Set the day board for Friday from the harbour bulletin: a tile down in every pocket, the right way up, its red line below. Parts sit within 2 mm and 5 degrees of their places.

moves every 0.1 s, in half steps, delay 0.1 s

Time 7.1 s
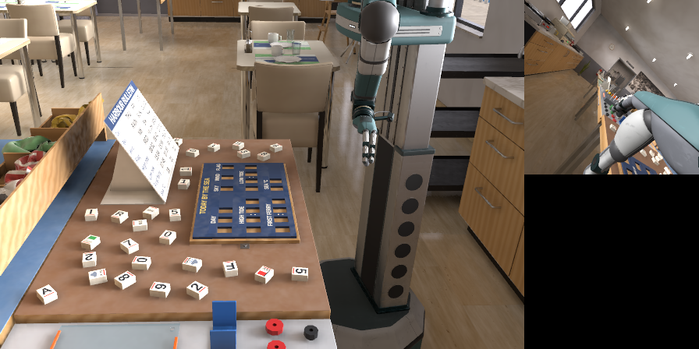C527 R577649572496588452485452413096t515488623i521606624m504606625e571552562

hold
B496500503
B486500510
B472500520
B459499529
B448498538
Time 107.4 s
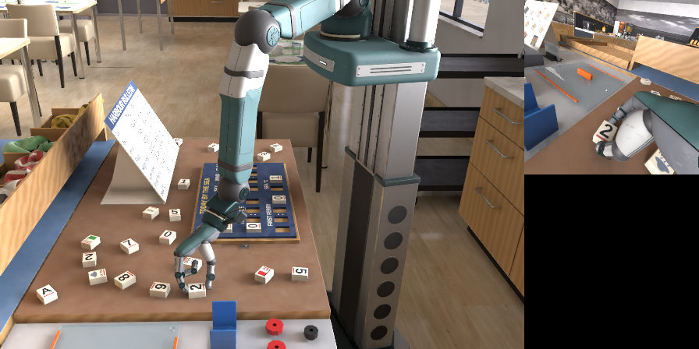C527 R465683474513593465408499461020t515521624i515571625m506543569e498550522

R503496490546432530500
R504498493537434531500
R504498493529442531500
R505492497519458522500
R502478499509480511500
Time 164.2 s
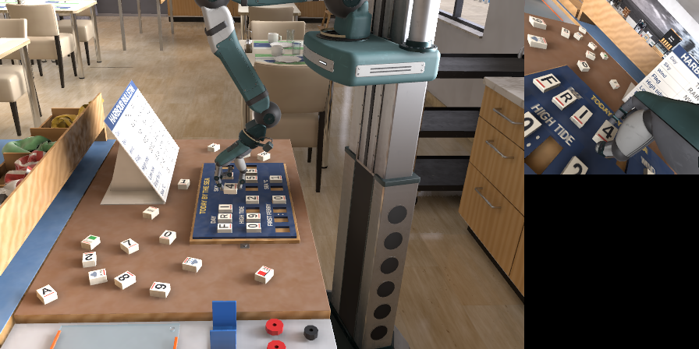C527 R484670569506600498401506487021t515521624i515571626m507544567e470537571

R579532448496486484500
R547542466496490491500
R521530483
hold
R501502498
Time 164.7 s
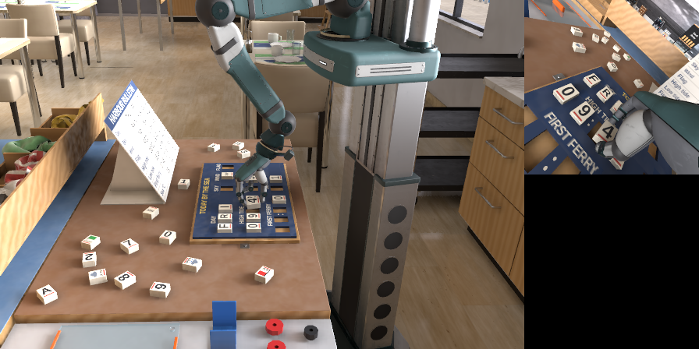C527 R496677561514599496403513479021t515521624i515571626m507544567e473545559

hold
hold
hold
R500498494498502499500
R501498488496504501500t501507499m500500499
R501502490496504501500i501493499
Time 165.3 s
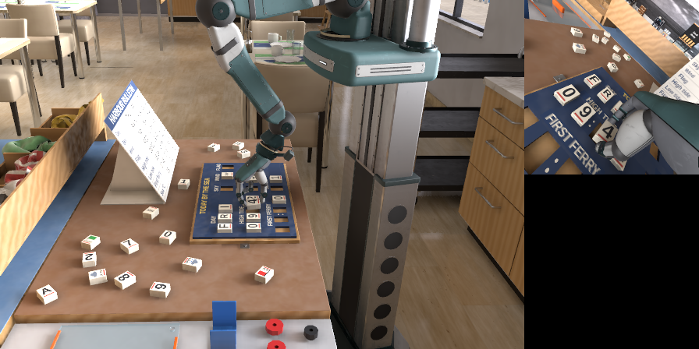C527 R495677560514599495403513480021t515521624i515571626m507544567e473545558

R499508496
R501510498
R501510498
R495506495
R494504492498500501500
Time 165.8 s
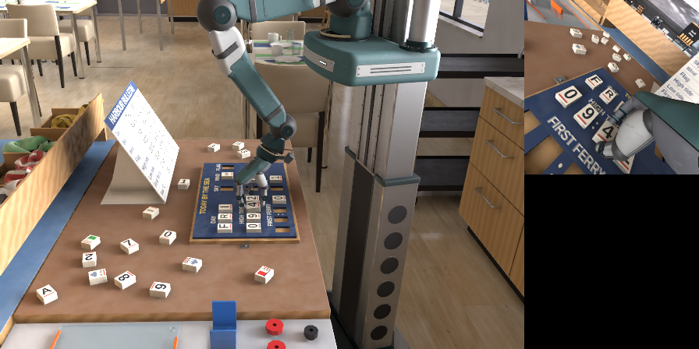C527 R495679559514599493403512481021t515521624i515570626m507544567e474547557

R497506495495498509500
R506510502495498517500
R506510502495498519500
R506508502496500513500
hold
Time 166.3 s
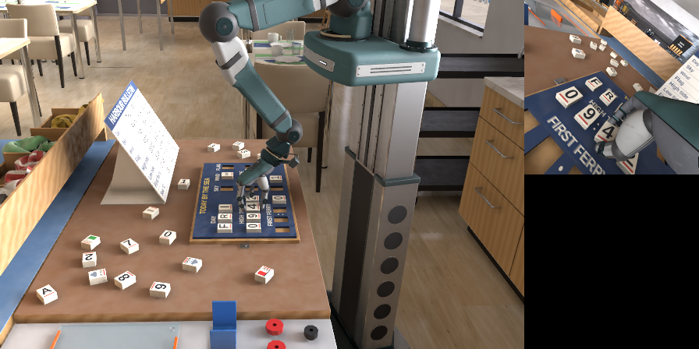C527 R495680559502599489402500480021t515521624i515570626m507544567e475555557

R502504501499500502500
hold
hold
R501504498496504501500
R501504498492508500500
R501504498494508500500
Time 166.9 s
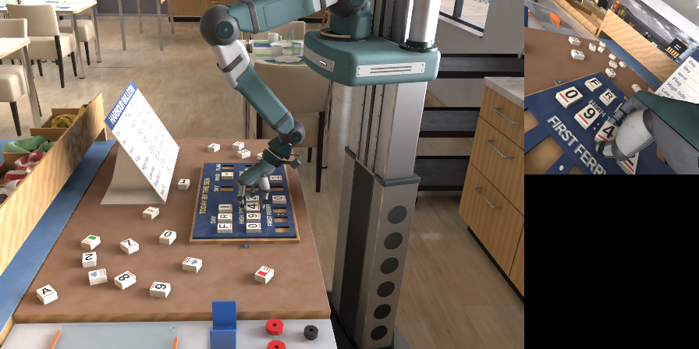C527 R496680559501599487402499482021t514522624i515571626m507544567e475556557

hold
hold
Rt502505500i500495499
Rt501502500i500498500
R499502498t500499500i500501500
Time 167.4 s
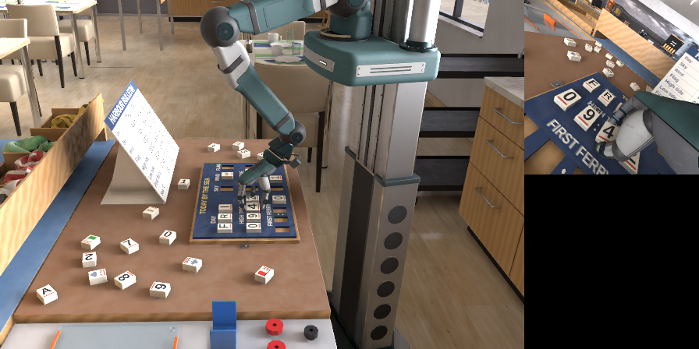C527 R496680559501599485401499484020t514522624i515571626m507544567e475556557

R499498498t500496500i501503500
R499486498t500494500i500505500
R495470495501496502500t501491500i500509500m500499503
R482452470505482504500t501495500i500507500m500499505
R465444440510466507500i500503500m500500506
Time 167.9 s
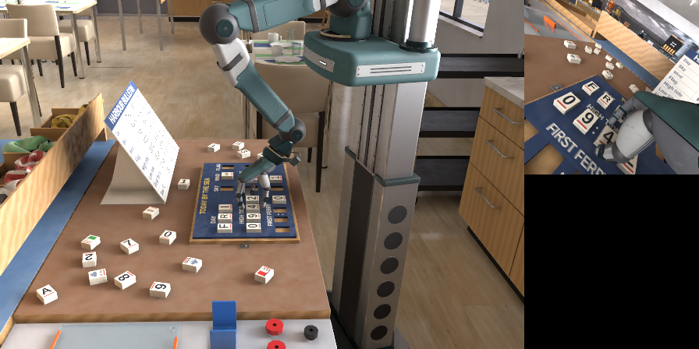C527 R495676557501599486402498482032t514514624i515579626m507543568e475550554

R451454409515450513500t501500500
R442468388518442516500m500500503
R437478378520442518500
R436484376519444520500
R436490376519448522500
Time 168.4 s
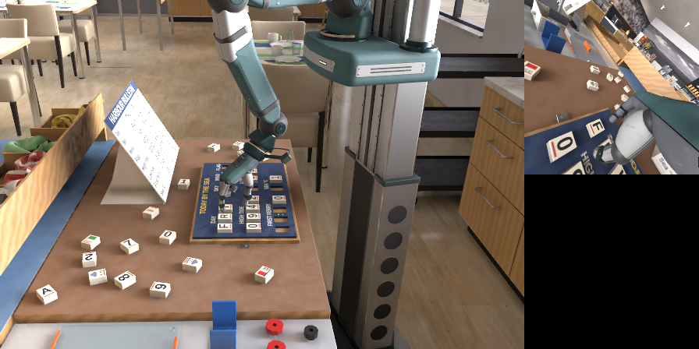C527 R480666532491600500421493439033t515513624i515580626m507543574e484530537

R436494376519450522500
R436498374517454521500
R439502372516456523500
R442508373516458523500
R444514376516458525500
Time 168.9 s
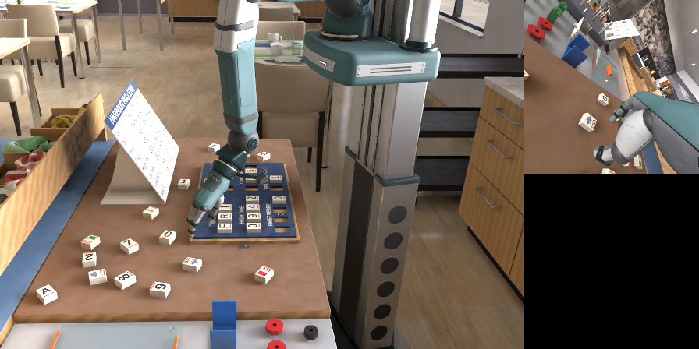C527 R461666500469595508456493410033t515513624i515580626m507543574e492529527

R443522380514462525500
R447532387514466525500
R459540416510474517500
R477540450505484512500
R491526479
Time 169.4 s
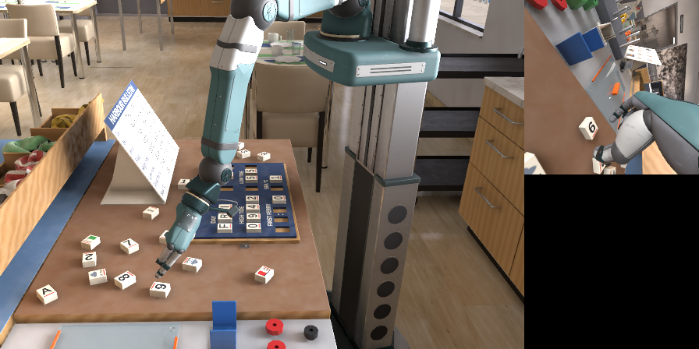C527 R448672475450586508484500401033t515513624i515580626m507543574e496542523

R500510494499498502500
hold
hold
hold
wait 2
R496522505t500505500i500494499
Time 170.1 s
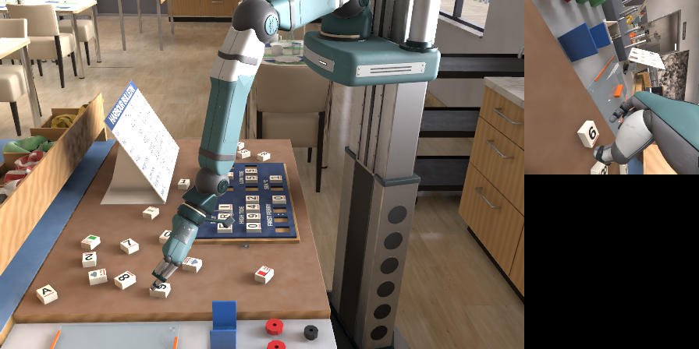C527 R446675472448585506487500401033t515513624i515580626m507543574e497547523

R496540507
R496542505t500505500
R499530502i500497500
R501516502500500500500t501504500i501495500m500500497
R499506502t500501500i500499500m499500500
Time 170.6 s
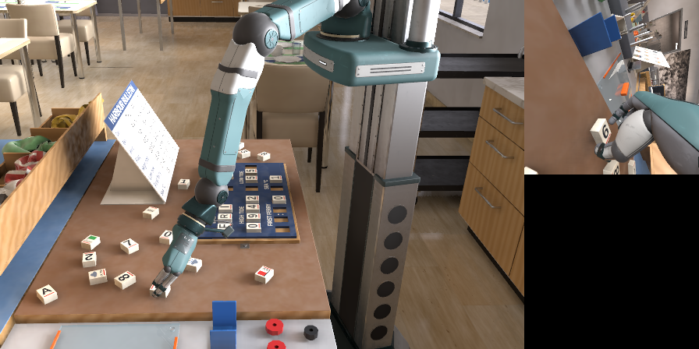C527 R446683473448585507487500401025t515519624i515574625m507543574e497555524

Ri500502500
R500500500m500500502
hold
hold
R500498500
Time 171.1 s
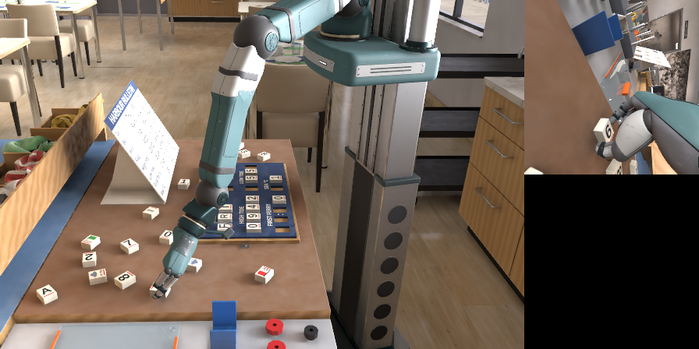C527 R446683473448585507487500401024t515520624i515574625m506543574e497556524

hold
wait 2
Rt500512500i500489500
hold
Rt500511500i500489500
Rt500502499i500498499m500500499
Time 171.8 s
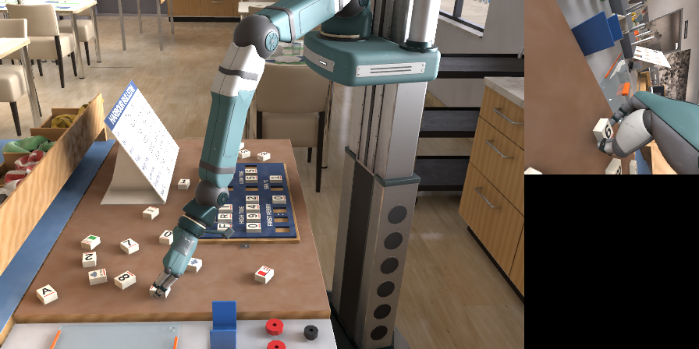C527 R446683473448585507487500401014t515527625i515568626m506543574e497555524

Rt501503498i501497498m500500497
hold
R498498499498508491500t501507499i501494499m500500497
R494496498494524476500m500500497
R492496500490540462500
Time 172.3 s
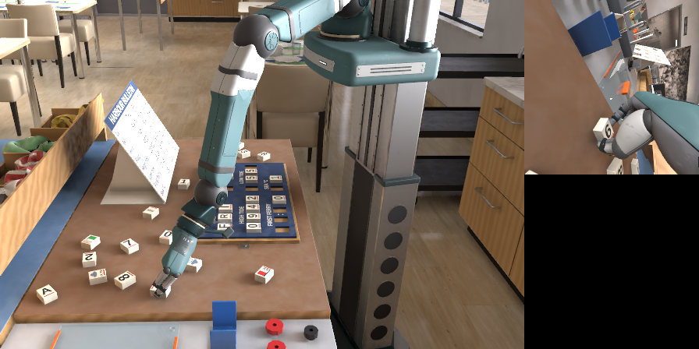C527 R445683473455589509480500402013t515527624i515568625m507543570e497555524

R492498500486552454500t500506499m500500497
R492498500480558455500
R493498502477560458500
R494500507473562463500
R493500509470564467500
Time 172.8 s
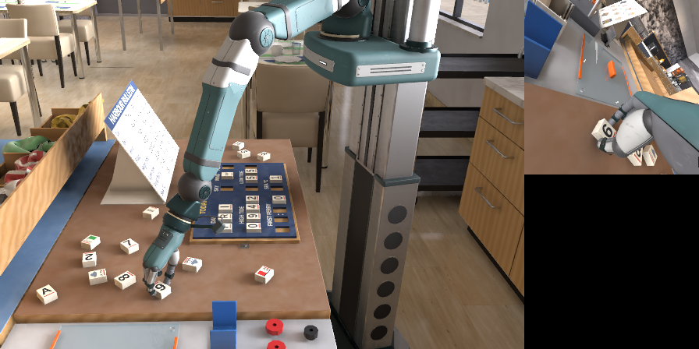C527 R445683473496600503434499425013t515527625i515568625m507543567e494554526

R495502509465562469500
R498502508461562475500
R499504510457560477500
R499504510452558480500
R501506513446554485500
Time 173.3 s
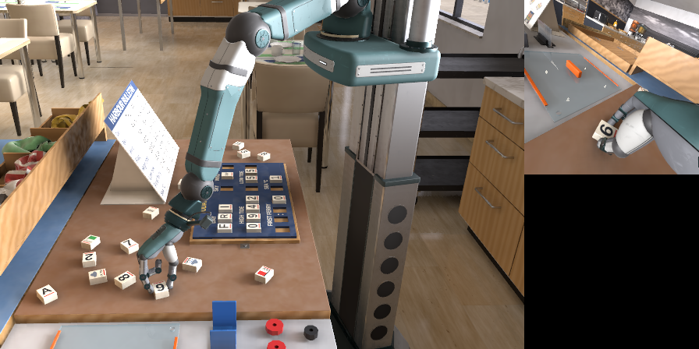C527 R445683474510593464404500472013t515528625i515567625m507543567e492556529

R501508511441550489500
R504508509441542494500
R504508509445532497500
R502498507458520501500
R499480502
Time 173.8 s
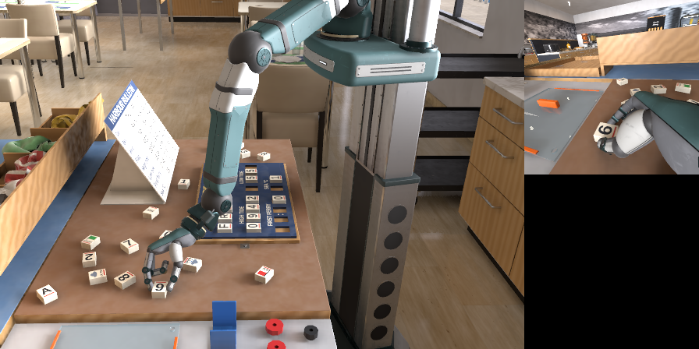C527 R445684475496565424400500505012t515528625i515567625m507543567e494567531

R504462516496504501500
R511450543500504500500
R522452577502508499500
R533460603505510497500
R539472619507512496500
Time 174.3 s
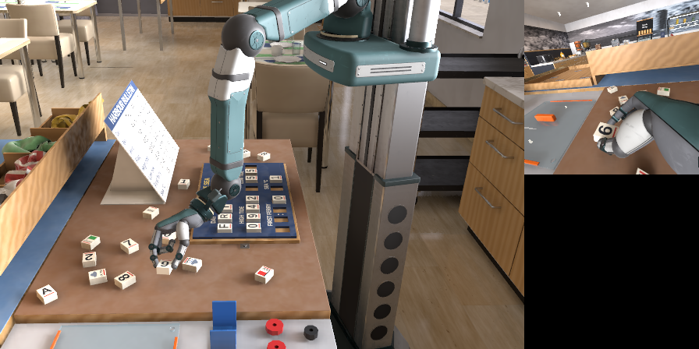C527 R449673489492565424401501511013t515527625i515568625m507543567e488553533

R537478625507514496500
R537482627505516495500
R541488628505518495500
R543490628505520495500
R543494628505522495500
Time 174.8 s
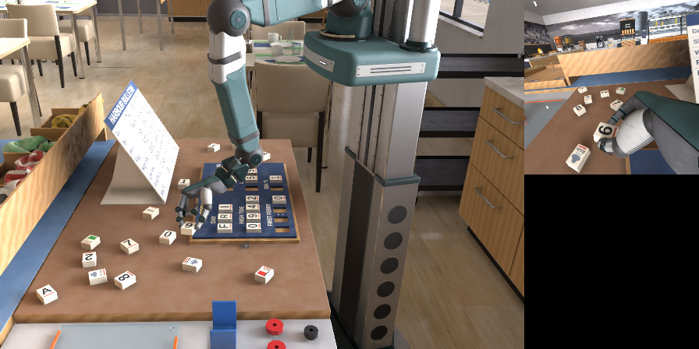C527 R459668522483569430404504527013t515527625i515568625m507543567e480547544

R543496627505524495500
R543498627505526495500
R541498626504530495500
R541498628504534493500
R542500630504536493500
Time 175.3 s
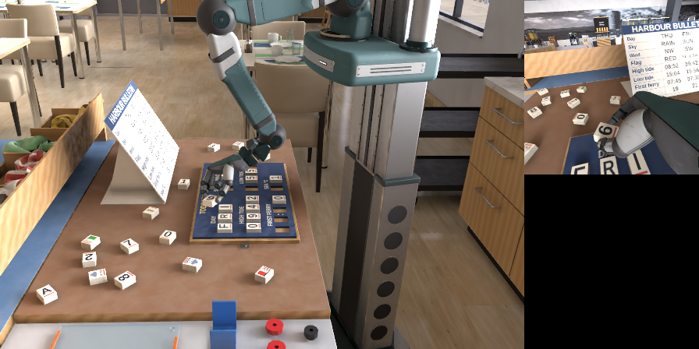C527 R469667551472572437412507547013t515527625i515568625m507543567e473550560

R542500630506540493500
R541500628504542493500
R541500628504546495500
R539504627502548494500
R538510629502550492500
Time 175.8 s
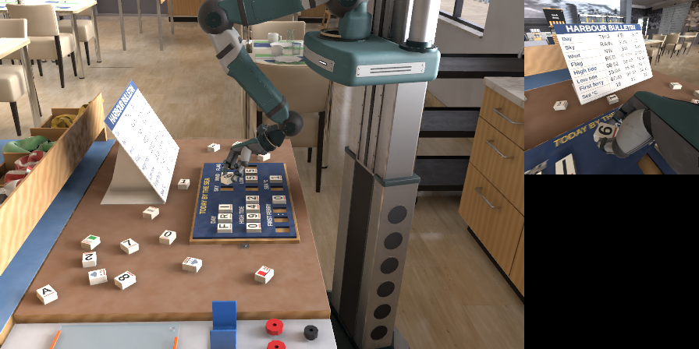C527 R480667588454576455439510579013t515527625i515568625m507543567e471556598

R540514632502552492500
R542516630500552492500
R543516628500552492500
R543518627500550492500
R537524610500542494500
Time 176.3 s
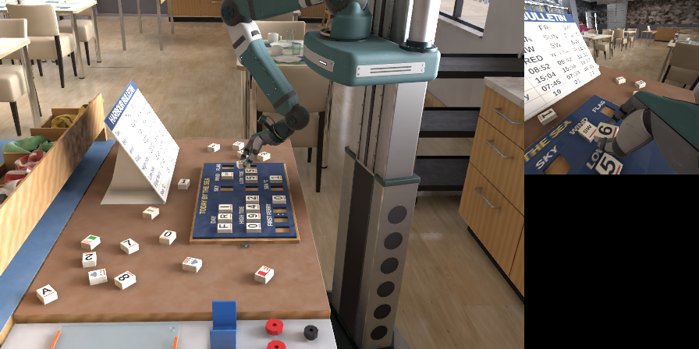C527 R490671621443579478481513597013t515527625i515568625m507543567e486555635

R528532583499530496500
R517528551501516496500
R508514523
R504504507501502498500
Rt502506499m500501500
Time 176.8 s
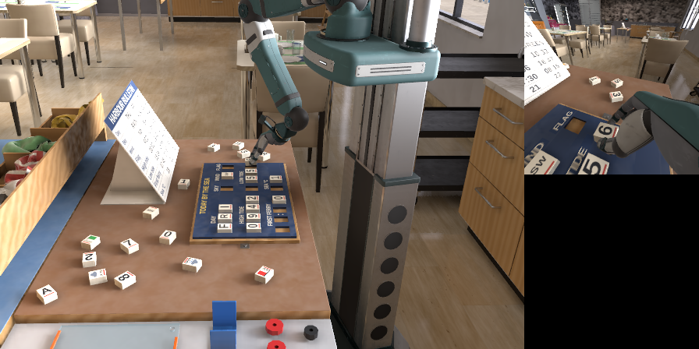C527 R494676632443581486495514599013t515527625i515568625m507543567e494557644

hold
hold
hold
R502508501499504502500
R504516501499506504500m500500499
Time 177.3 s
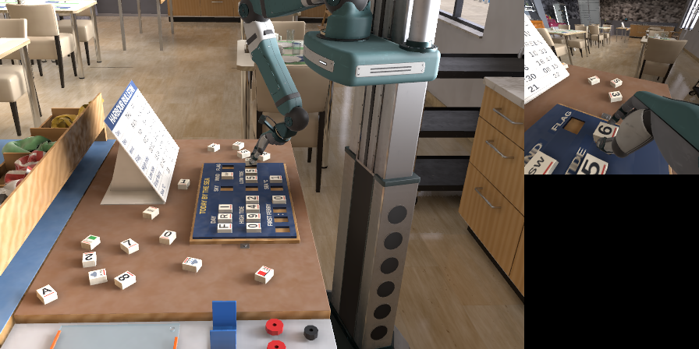C527 R494676633442580486496514599014t516527625i515568625m507544567e495557645

R502518501501504504500t500507499
R500514500
R497508503
R494506507501500502500
R495508503509500511500
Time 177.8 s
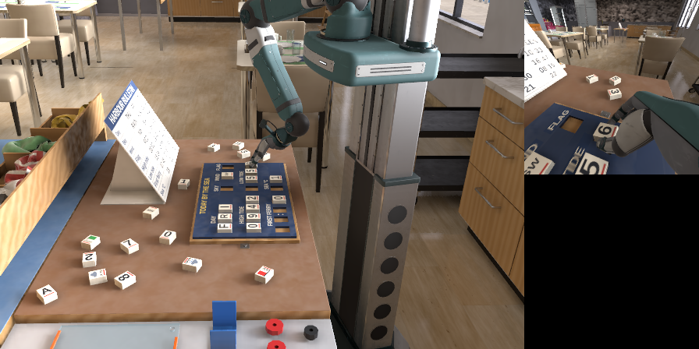C527 R494680633440579488498513599014t516527625i515567625m507544566e496561644

R499514498519500522500
R500514494519502522500
R500512494512500516500
R499510496506500508500
hold
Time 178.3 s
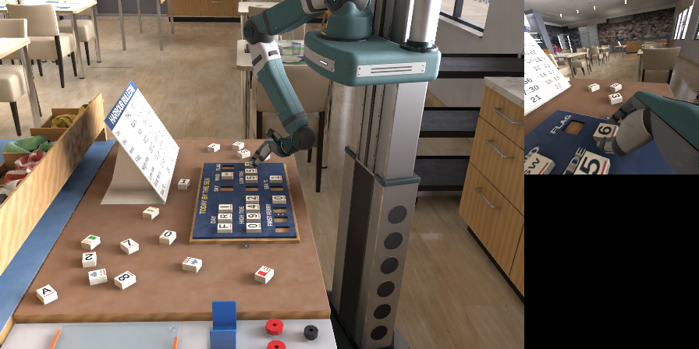C527 R494680632429570498497500600013t517527625i516568625m507544566e498573641

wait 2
Rt499503499i500496499
Rt499500500i500499500
R498506501t500498500i500502500
Rt500495500i500505500
Rt499491500i499508500m500500502
Rt498490499i499510500m500499505
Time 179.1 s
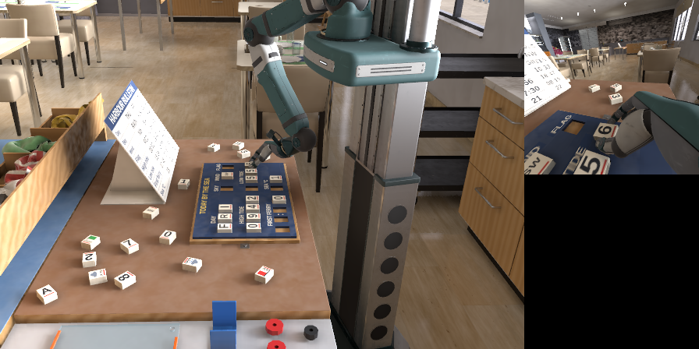C527 R493681632429570498497500600017t518524625i516570625m507544567e498573641

Ri499510501m500500506
Rt497494500i499510501m500500505
Rt496495500i498509501
hold
R501494498i498507500m500500501
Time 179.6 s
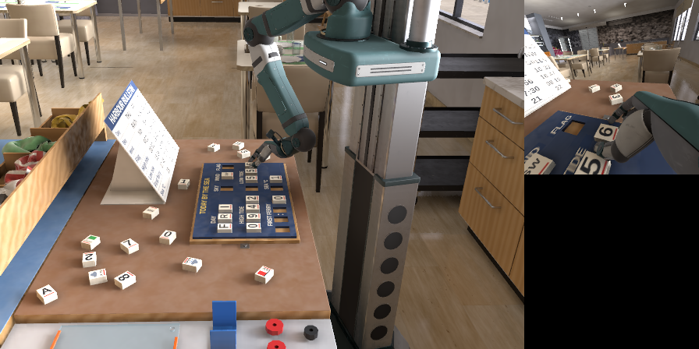C527 R493681633429570498497500600025t516519624i516576625m507544573e498573641

R501480498t498501500i499500500
R485458494504490495500t500505500i501492499m500500498
R461438485509474484500t501507500m500500497
R433440471516454473500i501494500m500500497
R409456455523436463500t500497501i499501501m499500502
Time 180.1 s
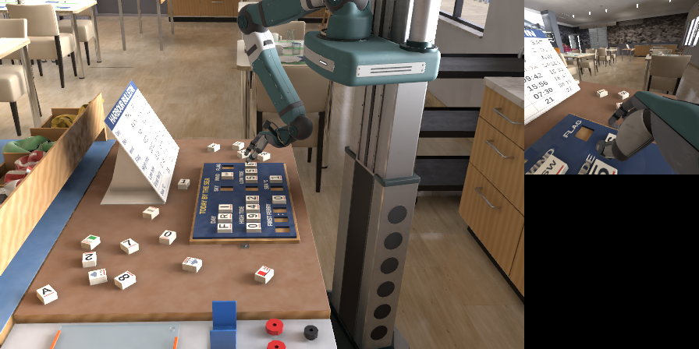C527 R487670630438578490479496598019t515524624i516572625m507544571e490559639

R395472445528426460500
R390482440530424461500t500496500m500500503
R387492437531422463500
R382500433533420464500
R380510431535420466500
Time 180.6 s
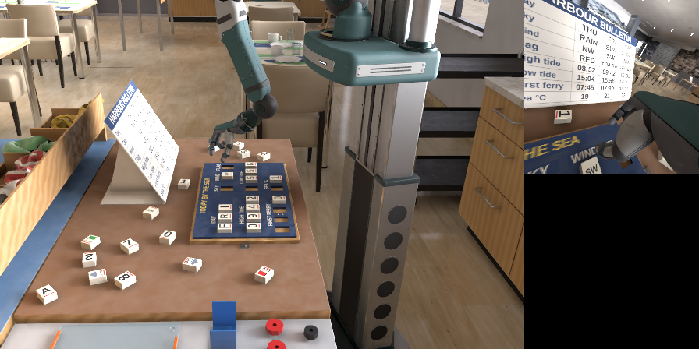C527 R460667615479597487420491560024t515520624i515574626m506543574e474534617

R382522431536422469500
R402534441530434475500
R435544459519456485500
R465538476509478492500
R486518490502492499500
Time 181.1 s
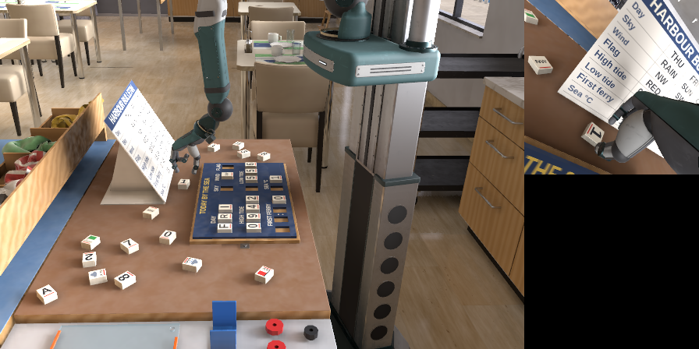C527 R440675604501600504401500514024t515520624i515574626m506543574e470535602

R497504495
hold
R500500500500500500500
hold
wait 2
R500518500
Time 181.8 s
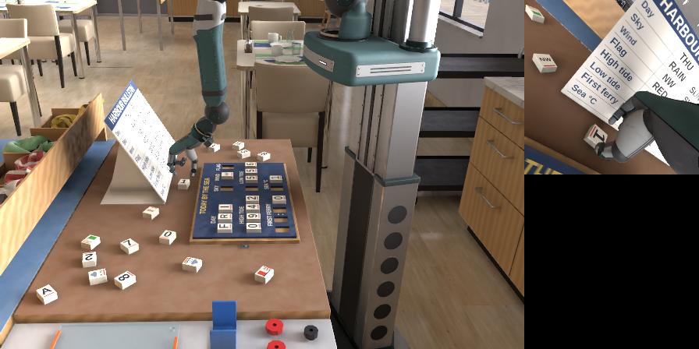C527 R440676604500600504401500513024t515520624i515574626m506543574e470535601

R499534502
R501538502
R501528502
R502516501
hold
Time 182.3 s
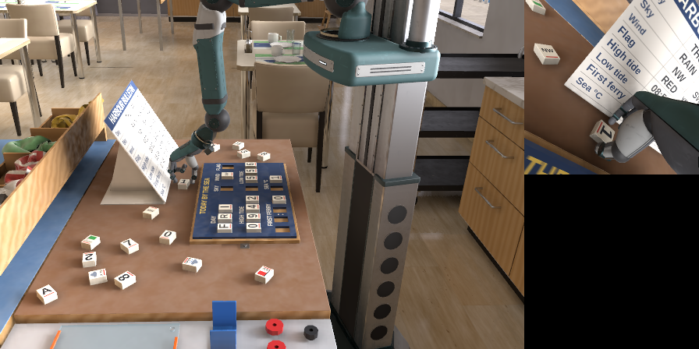C527 R440683604501600504401500513024t515520624i515574626m506543574e470542601

hold
hold
R500500500t500512500i501487500
hold
Rt500503500i500496499
Rt501503499i501496498m500500498
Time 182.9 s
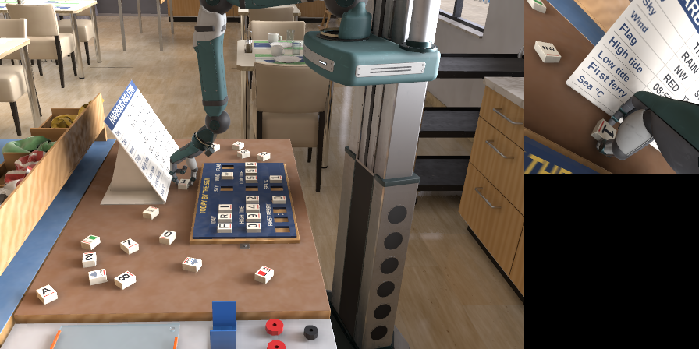C527 R440683604500600504401500513014t515526625i515567627m506543574e470542601

R498500499506490500500m500500497
R499500498519472499500t500506499i500494499m500500497
R502500494533454501500t500506499m500500497
R502502492543444504500m500500497
R505502491547442509500m500500497
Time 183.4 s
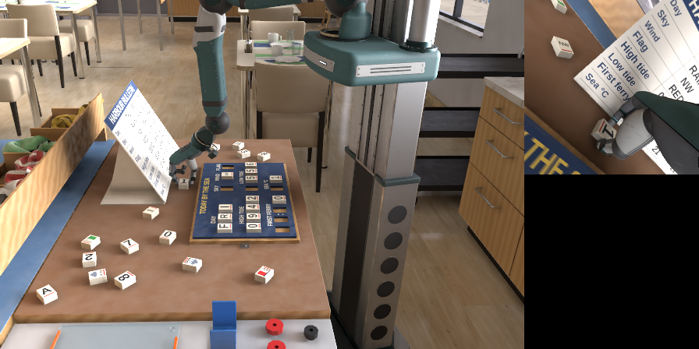C527 R440683604497598521401499490014t515526624i515567626m507544570e469543599

R507504491550442514500
R508506494548450520500
R507506496542458522500
R505504495531472517500
R502502499
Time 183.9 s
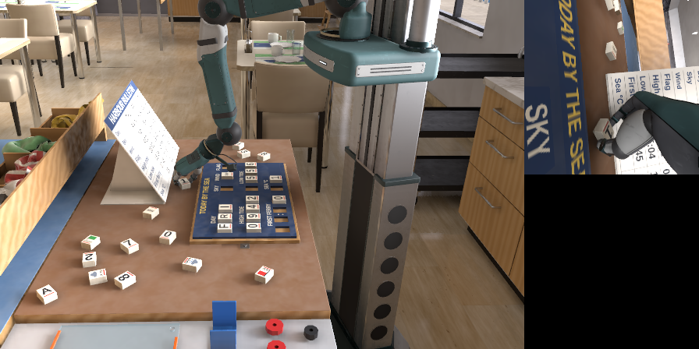C527 R440684603468580551415500447014t515526624i515567626m507544568e470552595

hold
R500500500500500500500
R500500500
Rt500502500i500498500
R500498500t500499500i500501500
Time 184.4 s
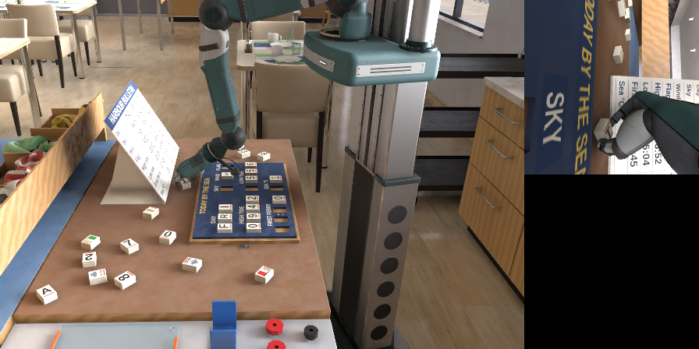C527 R440684603465577553417500445013t515526624i515566626m507544568e470553595

Rt500497500i500503500
R500496500t500495500i500504500
R500488500t500490500i500511500m500500502
R500474500m500499503
R501462502489510501500m500500505
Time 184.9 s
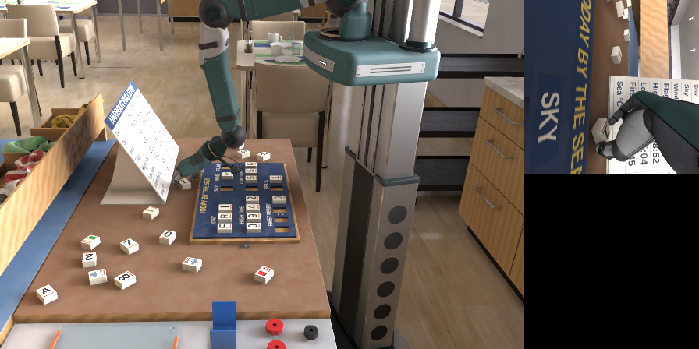C527 R440682603465577553417500445025t515519625i515574626m507544569e470552595

R500454506468530503500t500498500
R500456508446548506500m500501503
R502466509434560506500
R501478511429564507500
R503486511429566509500
